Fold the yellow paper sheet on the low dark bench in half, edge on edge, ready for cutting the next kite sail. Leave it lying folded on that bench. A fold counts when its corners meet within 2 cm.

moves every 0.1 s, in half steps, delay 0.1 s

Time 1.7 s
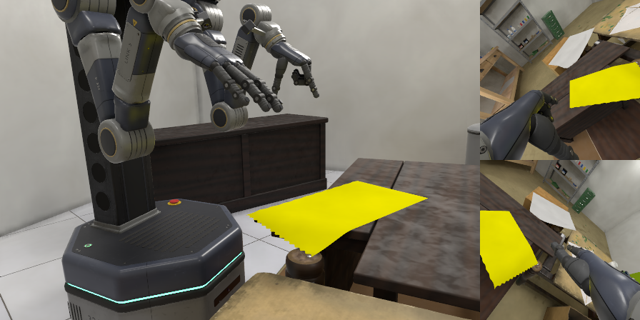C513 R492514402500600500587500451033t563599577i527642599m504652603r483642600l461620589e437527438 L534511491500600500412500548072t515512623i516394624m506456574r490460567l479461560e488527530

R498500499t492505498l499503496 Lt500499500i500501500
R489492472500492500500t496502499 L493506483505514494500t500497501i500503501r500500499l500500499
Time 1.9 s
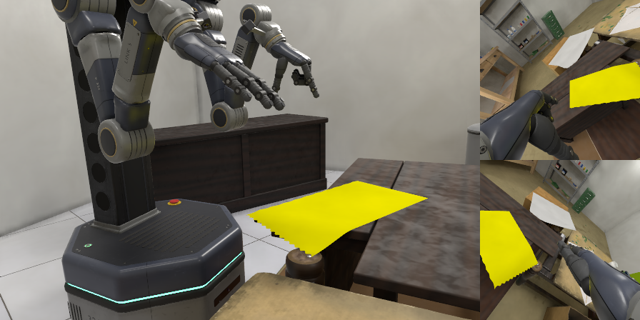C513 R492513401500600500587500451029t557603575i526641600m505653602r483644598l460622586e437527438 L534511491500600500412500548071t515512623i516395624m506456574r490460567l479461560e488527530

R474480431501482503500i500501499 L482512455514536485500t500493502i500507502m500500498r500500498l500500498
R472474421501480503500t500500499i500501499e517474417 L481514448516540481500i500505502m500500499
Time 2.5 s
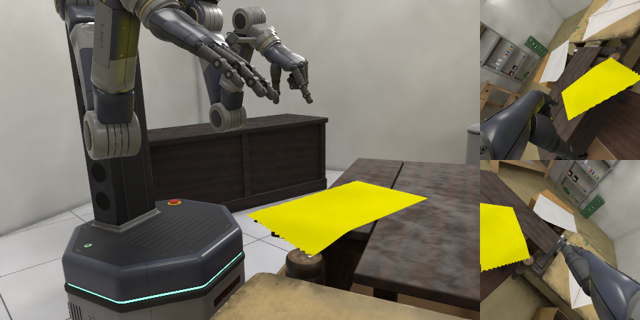C513 R485507382496600500594503467028t556604574i526641601m505653602r483644597l460623585e435521416 L530514479517598512434502575064t515507625i516399625m506456574r490460566l479461559e487528531

R477482442501486503500i500501499e472468435 L485512463511530487500t500497501i500503501
R470474416500478504500i500501499e467450417 L478516449518544482500t500499500i500501500
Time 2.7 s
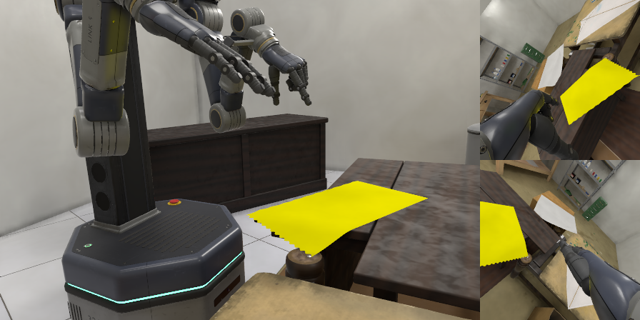C513 R483505376495600501596505472028t556604574i526640601m505653602r483644597l460623585e432518409 L529515475523596514443502582064t515507625i515400625m506456574r490460566l479461559e487528530

R464468402500474504500e466440414 L476516441521552479500t500498500i500502500
R464466402501474503500i501502498e460432418 L476518439520552477500t500490502i500510502m500500498r500499498l500500499
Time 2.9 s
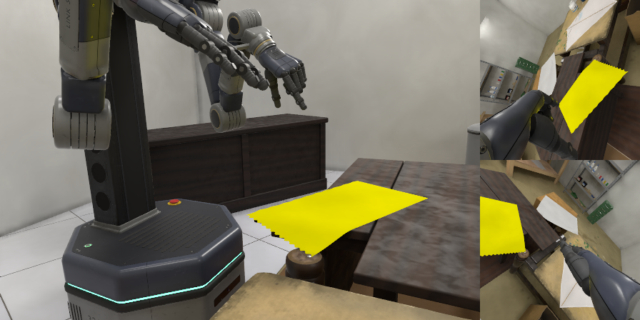C513 R479502365493600500598507482029t556604574i526641600m505653602r483644597l460623585e428511400 L527516468533593517461498592061t515506625i515403626m506456574r490460566l479461559e488527529

R464466402501474503500i501503496e443420421 L476518439520552477500t500497500i500499499m500500501r500499500l501500500
R463468404500474504500e434408425 L476518441520552478500t500498499i500496498
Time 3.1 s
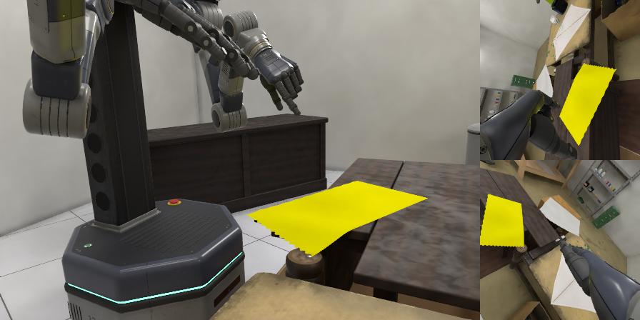C513 R475498354492600500599508493029t556604574i527642599m505653602r483644597l460623585e422502391 L525518461545588517480492598052t515500626i515410628m506456573r490460565l479461559e489527528

R463468404500476504500i500501499e435394432 L475518443520552478500r500500501l500500501
R463468404500476504500i500500499e451388445 L476518444520552478500t500499499i500496498
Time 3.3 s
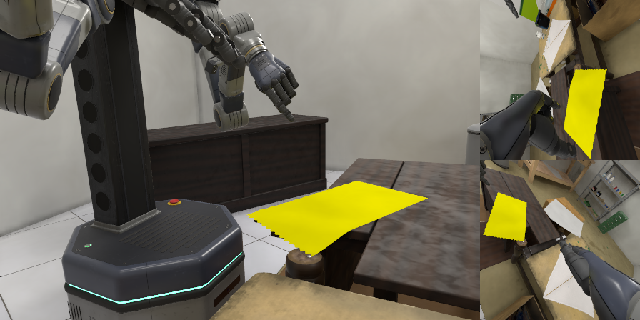C513 R471494343489599500599511503029t556604574i527642599m505653602r483644597l460623585e415491383 L523520454555582513499485599054t515501625i515407627m506456575r490459566l479461559e490526526

R474478431499484502500i500501499e478422467 L476520444520554478500t500499500i500500499
R490492475i500501498e495470488 L479520443520554478500t500490501i500502500m500500498r500500499l500500499
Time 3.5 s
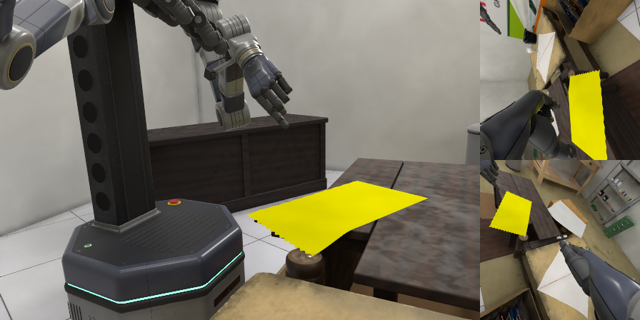C513 R467491334488599499599512510029t556604574i527642599m505653602r483644597l460623585e412481379 L520521447564576508517476596053t515501624i515409628m506456575r490460566l478461560e492525524

R498500499 L479518443520552478500t500495500i500494498m500501500r500501500l501500500
L476518444520552478500i500498498r500500501
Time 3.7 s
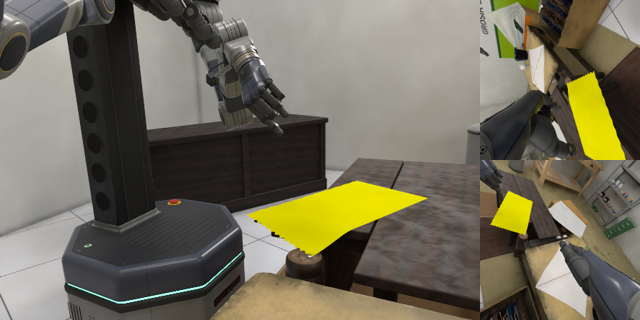C513 R467491333488599499599512510029t556604574i527641600m505653602r483644597l460623585e412481379 L518524438573569498537464585046t515495625i516410628m506457574r490460566l479461559e495524521

Ri500499500 L478518445520552477500t499499499i499498497m500500501r500500501
Ri500503496 L480518446520552477500t500497500
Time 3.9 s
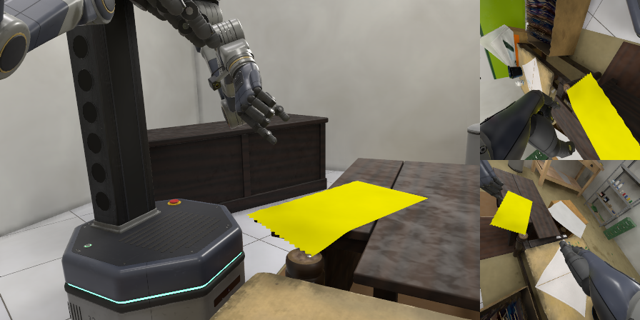C513 R467491333489599499599512510028t556604574i526640601m505653602r483644597l460623585e412481379 L516525433576564491547455576046t515495624i515410627m506457575r490460566l479461560e497522518

L477522446523546476500t500496500i500505499
L477528446524540474500t500490500m500500499r500500499l500500499
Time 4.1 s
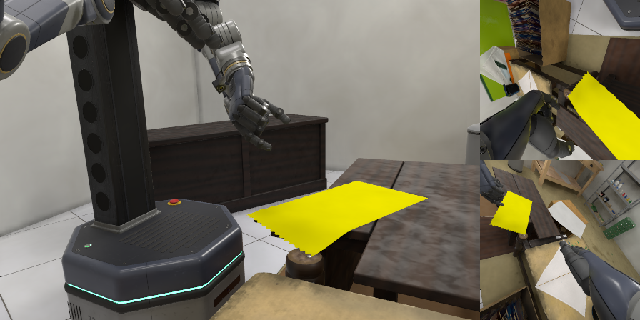C513 R467491334489599499599512510028t556604574i526640601m505653602r483644597l460623585e412481379 L514527427580558482555444562044t515493624i515411625m506456575r490460566l479461560e499519514

L476534448528534471500t499500500i500501500l499500500
Ri500499500 L476538450530526466500t500496500i500504500m500500499
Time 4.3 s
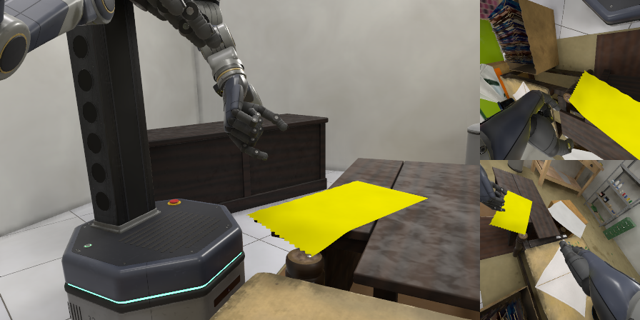C513 R467491334489599499599512510028t556604574i526641600m505653602r483644597l460623585e412481379 L512531420583551477555432548037t515488624i515414626m506456574r490460566l479461559e501516509

Ri501503496 L475542452530518461500t500497500i500504500m500500501
L474548454532510458500i500506500m500500501l501500500
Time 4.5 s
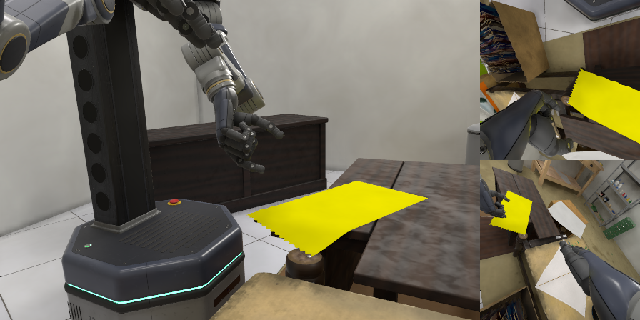C513 R467491333489599499599512510028t556604574i526639602m505653602r483644597l460623585e412481379 L509535415588541477547419535036t515487624i515416626m506456574r490460566l478461560e500512501

L476550459529506459500t500497500i500505500l501500500
Ri500503496 L477546464526502461500t500497500i500505500r500500501
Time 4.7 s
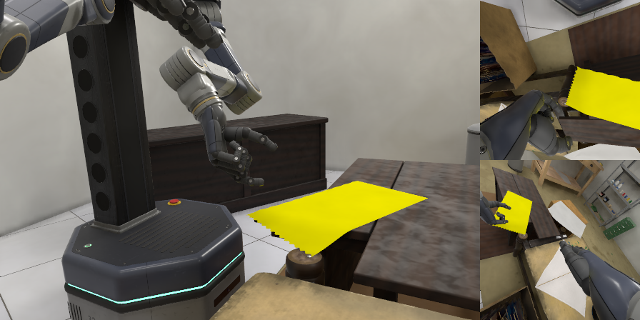C513 R467491333489599499599512510028t556604574i527641600m505653602r483644597l460623585e412481379 L507540410594528479533408523032t515485624i515420626m506456575r490460566l479461560e496507493

Ri500499500 L481540471523500467500t500497500i500505500
Ri500503496 L488522483514500480500t500497500i500505500
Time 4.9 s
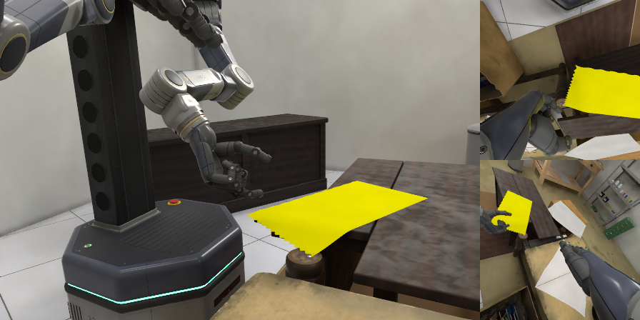C513 R467491333488599499599512510028t556604574i526640601m505653602r483644597l460623585e412481379 L505544406597517482520403514029t515484624i515423626m506456575r490460566l479461560e489502485

L496508496t500495499i500506499m500500499r500500499
Lt501488498i501513498m500500497r500500497l500500498
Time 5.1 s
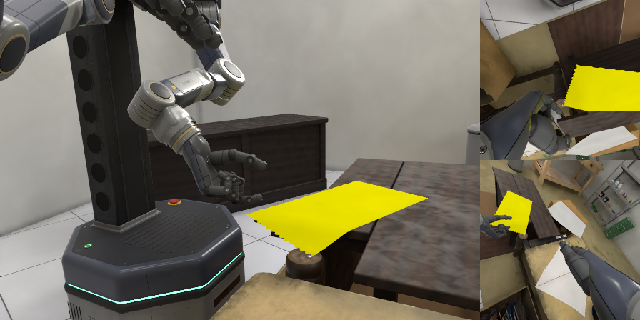C513 R467491333489599499599512510028t556604574i526640601m505653602r483644597l460623585e412481379 L504544405597515482517402512025t515482624i515426625m506457574r490460566l479461560e487501484

Lt500499500i500502500m500500499r499500500l500500499
Ri500499500 L501502503i499496501m500500501r500500501l500500501
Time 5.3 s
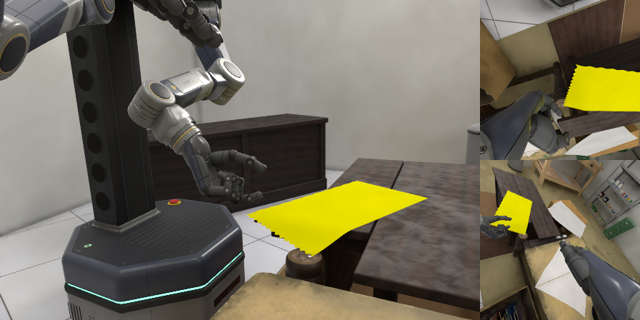C513 R467491334488599499599512510029t556604574i526641600m505653602r483644597l460623585e412481379 L505545405597515482517402512016t515475623i516432624m506457572r490460565l479461558e487501484

Ri500503497 Li499493501l500500501
hold
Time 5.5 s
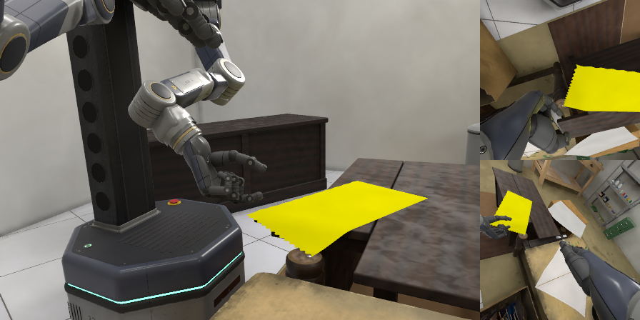C513 R467491334489599499599512510028t556604574i526639602m505653602r483644597l460623585e412481379 L505545405597515482518402512023t515480624i515426626m506457574r490460566l479461560e487501484

hold
Ri500500499
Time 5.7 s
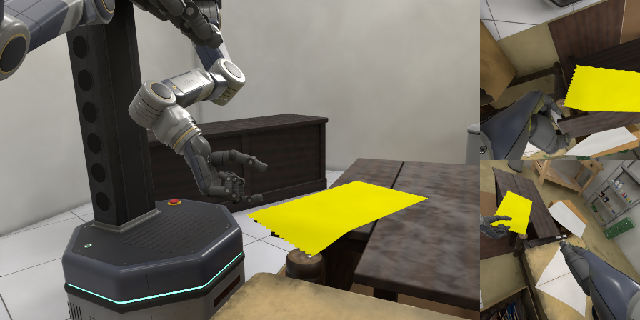C513 R467491334489599499599512510029t556604574i526643599m505653602r483644597l460623585e412481379 L505545405597515482518402512024t515480624i515426626m506457574r490460566l479461560e487501484

Ri500500499
Ri500500499
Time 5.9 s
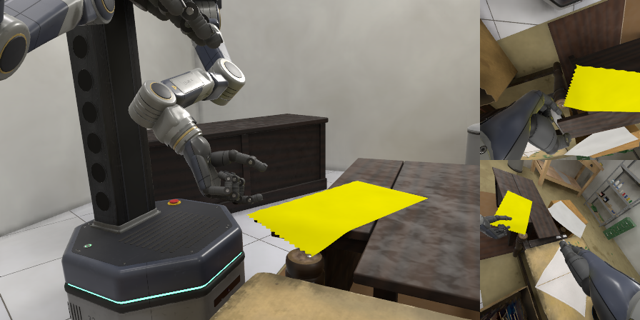C513 R467491334489599499599512510028t556604574i526640601m505653602r483644597l460623585e412481379 L505545405597515482518402512024t515480624i515425626m506457574r490460566l479461560e487501484

Ri501503496
R498504504 L499506502
R498516504e501512498 L499516502e501514498
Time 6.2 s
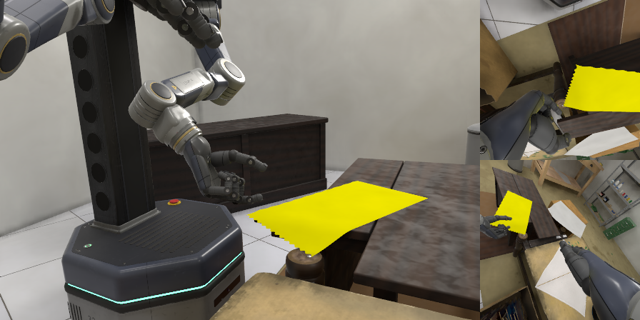C513 R467491334489599499599512510028t556604574i526640601m505653602r483644597l460623585e412481379 L505545405597515482518402512024t515480624i515425626m506457574r490460566l479461559e487501484

R499532502i500503496e504528497 L499530502e501532498
R500544500i500503496e503538499 L500544500e500540500
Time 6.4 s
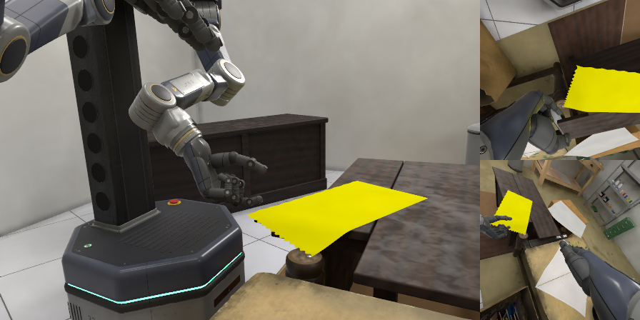C513 R467494334488599499599512510028t556604574i527640601m505653602r483644597l460623585e412485379 L505547405597515482518402512024t515480624i515425626m506457574r490460566l479461559e487505484

R499550502e502544501 L500552500e496540498
R498550504e502544501 L499550502e498540499
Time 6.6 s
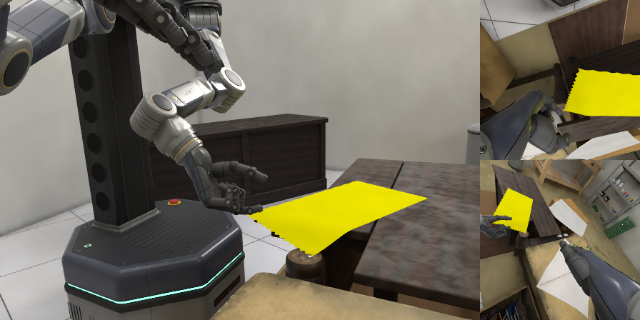C513 R467499333488599499599512510028t556604574i526640601m505653602r483644597l460623585e412490379 L505553405597515482518402512024t515480624i515425626m506457574r490460566l479461559e487510484

R499542502e501538498 L499542502e500540500
R499540502e501536498 L499542502e500540500
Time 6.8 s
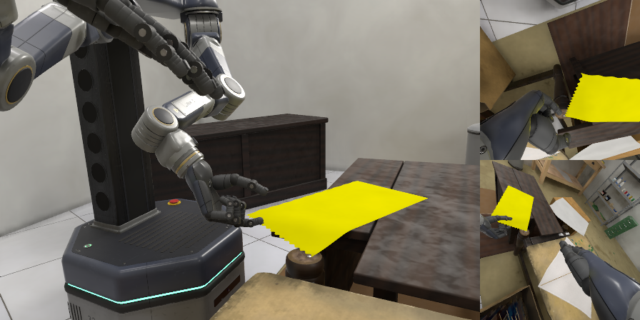C513 R467505334488599499599512510028t556604574i526640601m505653602r483644597l460623585e411495379 L505558405597515482518402512024t515480624i515425626m506457574r490460566l479461559e487514484

R499540502e501536498 L499540502e500540500
R501540503e503538499 L499540502e500540500
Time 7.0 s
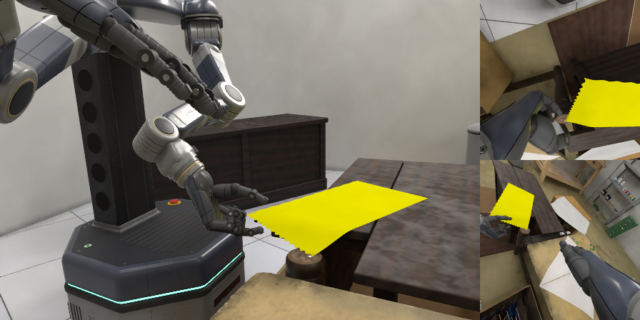C513 R467509334488599499599512510028t556604574i526640601m505653602r483644597l460623585e411500379 L505563405597515482518402512024t515480624i515425626m506457574r490460566l479461559e487519484

R499538502e504536497 L500538500e501538498
R499528502e503528495 L502528501e505538498
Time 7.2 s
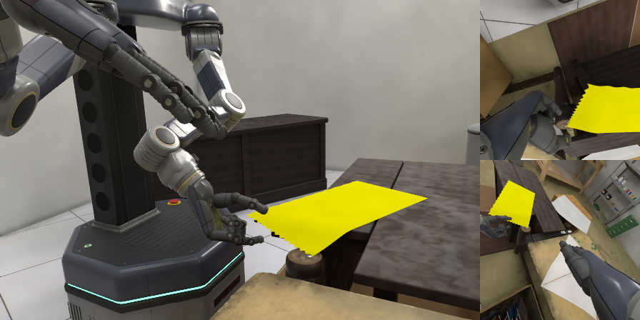C513 R467514334489599499599512510028t556604574i526641601m505653602r483644597l460623585e412504379 L505567405597515482518402512024t515480624i515425626m506457574r490460566l479461559e487524484

R499512502 L501512503
L499502502
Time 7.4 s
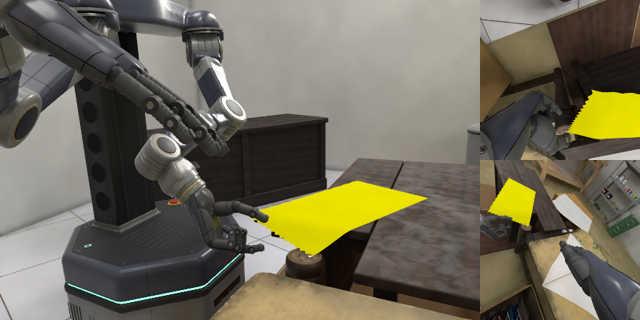C513 R467517333488599499599512510028t556604574i526641601m505653602r483644597l460623585e412506379 L505570405597515482518402512024t515480624i515425626m506457574r490460566l479461559e487527484

hold
hold
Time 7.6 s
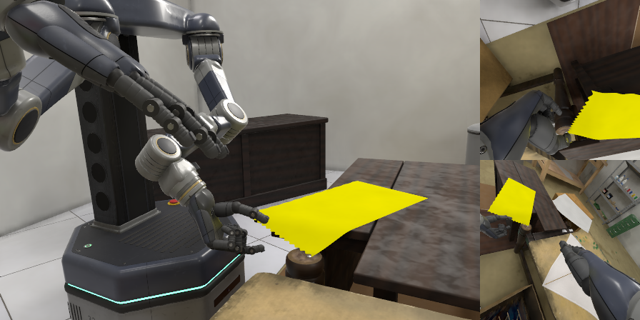C513 R467516334489599499599512510028t556604574i526641601m505653602r483644597l460623585e412506379 L505569405597515482518402512024t515480624i515425626m506457574r490460566l479461559e487526484

hold
Ri500499500 L512502508t500496500i500504500
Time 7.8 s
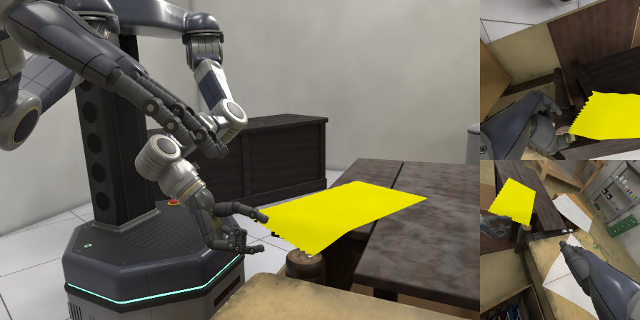C513 R467516334489599499599512510028t556604574i526641601m505653602r483644597l460623585e411506379 L505570405597515482518402512024t515480624i515425626m506457574r490460566l479461559e487526484

Ri500503496 L525502517t501496500r500500499
L528502520499500497500t501495499i501505499m500500497r500500497l500500498
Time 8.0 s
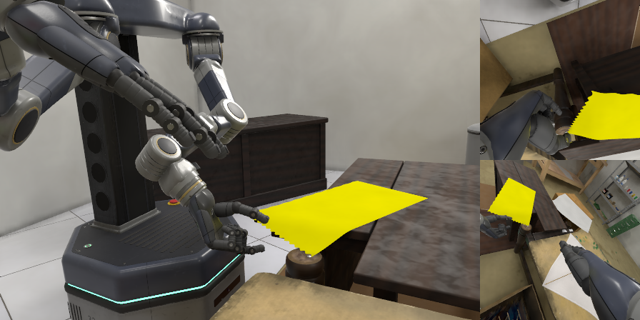C513 R467516334489599499599512510028t556604574i526639602m505653602r483644597l460623585e411506379 L506570406597515482518402512022t515479624i515427626m506457574r490460566l479461559e490528486

L528502520t500496500i500506500m500500501r499500500l501500500
L528502520m500500501r500500501l500500501
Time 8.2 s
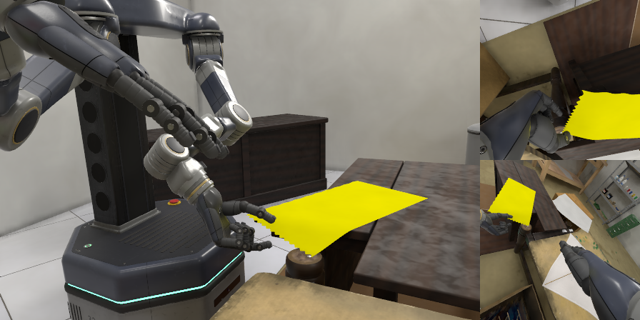C513 R467516334489599499599512510028t556604574i526640601m505653602r483644597l460623585e411506379 L509570409597514482517402512017t515476624i516430625m506457573r490460564l479461558e492529488

L524500519
L514502512t500497500i500505500
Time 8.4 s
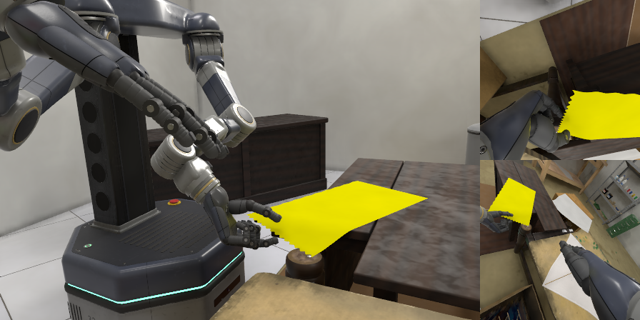C513 R467516334489599499599512510028t556604574i526641601m505653602r483644597l460623585e411506379 L513570411597514482517402512014t515474624i515433626m506457574r490460566l479461560e494531491

Ri500499500 Lt500496500
Ri501503496 Lt500496500
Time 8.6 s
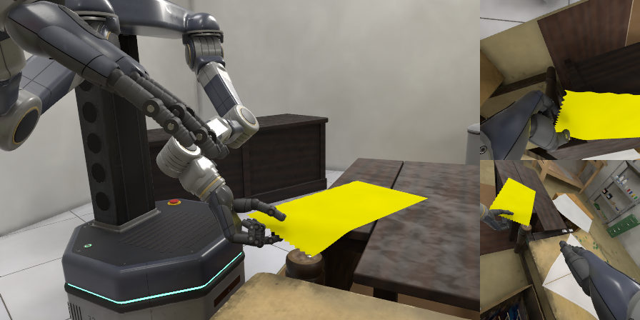C513 R467516334489599499599512510028t556604574i526640601m505653602r483644597l460623585e411506379 L514570412597514482517402512010t515472624i515436626m506457574r490460566l478461560e495531491

Lt500496500i501506500
Lt500496500
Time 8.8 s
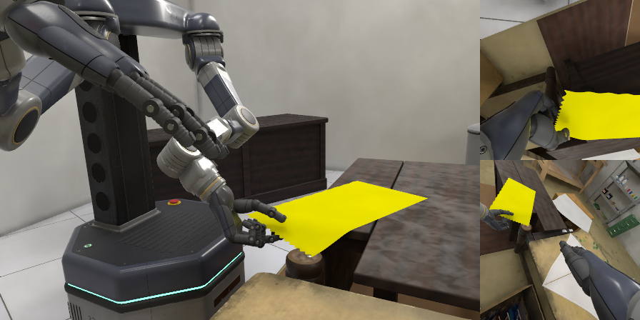C513 R467516334489599499599512510028t556604574i526639602m505653602r483644597l460623585e411506379 L514570412597514482517402512008t515470624i515437626m506457574r490460566l478461560e495531491

Lt500496500i501506500
Ri500499500 Lt500496500i500506500
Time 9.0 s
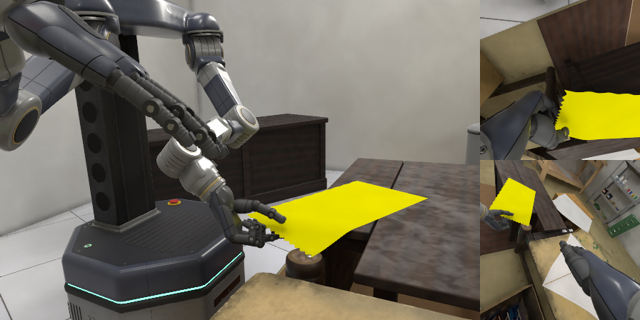C513 R467516334489599499599512510028t556604574i527641600m505653602r483644597l460623585e411506379 L514570412597514482517402512004t515468624i516441626m506457574r490460566l478461560e495531491

Ri500503496 Lt500496500i500506500
Lt500496500i501506499
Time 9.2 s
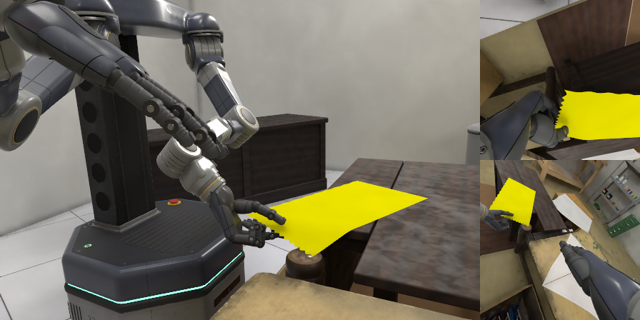C513 R467516334489599499599512510028t556604574i527639602m505653602r483644597l460623585e411506379 L514570412597514482517402512000t515465624i516444626m506457574r490460566l478461560e495531491

Lt500496500i501507498
Lt500496500
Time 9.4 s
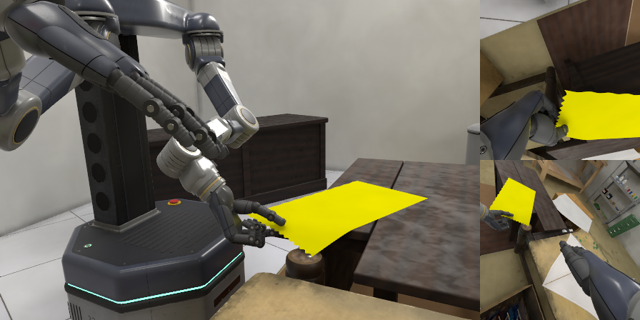C513 R467516334489599499599512510028t556604574i526641601m505653602r483644597l460623585e411506379 L514570412597514482517402512000t515463624i517449625m506457574r490460566l478461560e495531491

Lt499495500
Ri500499500 Lt500494500
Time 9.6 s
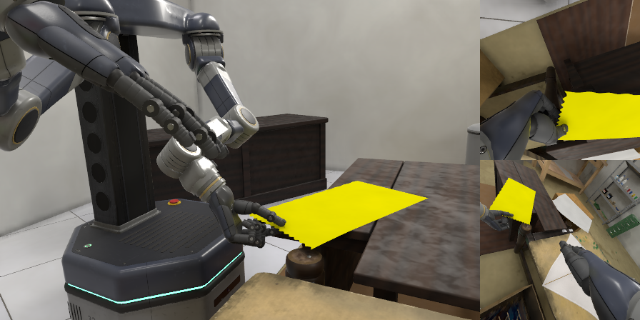C513 R467516334489599499599512510028t556604574i526641600m505653602r483644597l460623585e411506379 L514570412597514482517402512000t515463625i517449625m506457574r490460566l478461560e495531491

Ri500503496 Lt500493499
Lt500492499
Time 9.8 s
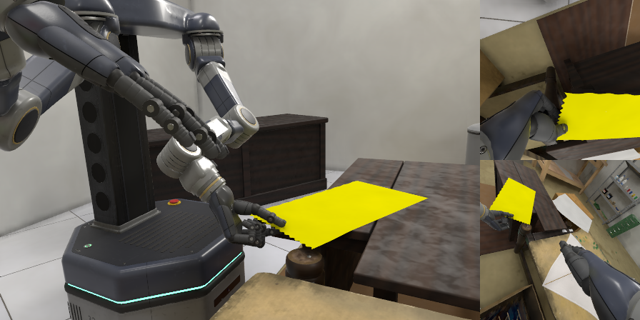C513 R467516334489599499599512510028t556604574i526639602m505653602r483644597l460623585e411506379 L514570412597514482517402512000t515461625i517448625m506457574r490460566l478461560e495531491

Lt500495498i500502499
Lt501493497i501505498m500500498r500500498l501500498
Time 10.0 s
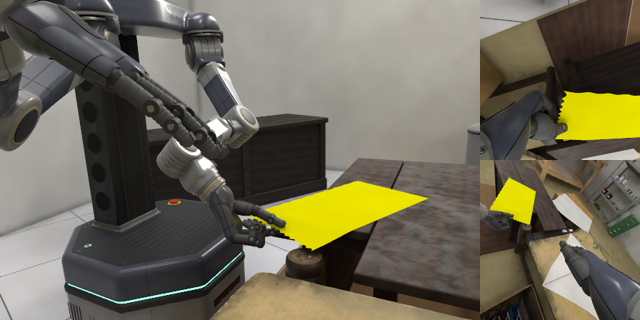C513 R467516334489599499599512510028t556604574i526641601m505653602r483644597l460623585e411506379 L514570412597514482517402512000t515460626i516447626m506457574r490460566l478461560e495531491

Ri500499500 Li501506498m500500497r500500497l501500497
Ri501502497 Lt501493498m500500497
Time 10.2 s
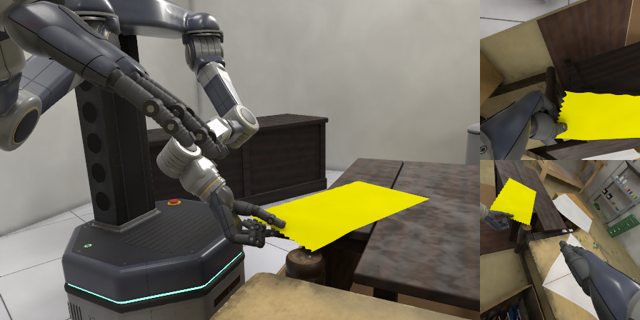C513 R467516334489599499599512510029t556604574i526641600m505653602r483644597l460623585e411506379 L514570412597514482517402512000t515460625i516447625m506457573r490460565l479461559e495531491

Ri501503496 L501498503499502502500m500500497r500500497l500500498
L503484504493502510500m500500497l500499498
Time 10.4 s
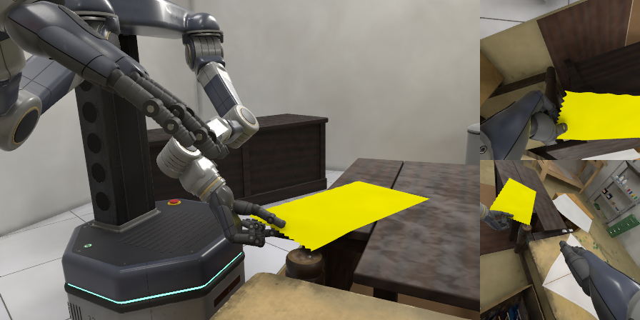C513 R467516334489599499599512510028t556604574i526639602m505653602r483644597l460623585e411506379 L514570412597514481517402512000t515461625i516448626m506457571r490460563l479461557e495531491

L504470504485500522500r499499498
L506460505482498527500m500500498
